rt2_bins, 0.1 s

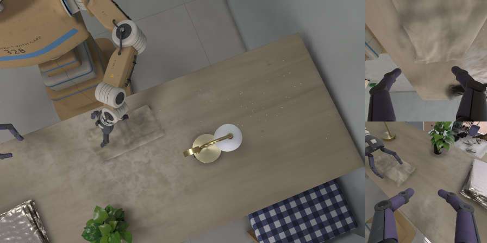R 487 -142 979, 56 44 -70, 62 -79 0, 50, tips 0 -33 146, 0 33 146. L 507 114 829, -1 -53 -85, 100 -1 0, 107, tips 0 62 146, 0 -61 147. Camera 772 382 1937, -16 6 -99, 37 93 0

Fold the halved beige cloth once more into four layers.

0 128 128 128 128 128 128 154 128 128 128 128 128 128 135 123 122 126 127 132 45 128 127 129 128 130 129
